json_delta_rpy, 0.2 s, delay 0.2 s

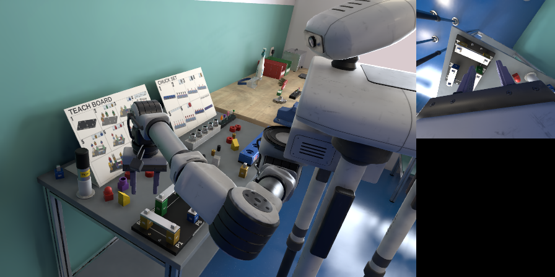R 569 149 1066, 0 1 -100, 86 51 0, 46. Base. Camera 236 703 1579, 26 -85 -47, -93 -36 12

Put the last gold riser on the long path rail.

{"arm": {"position": {"x": -11.0, "y": -53.2, "z": 1.6}, "rotation": {"roll": 0.2, "pitch": -0.3, "yaw": -11.7}}}
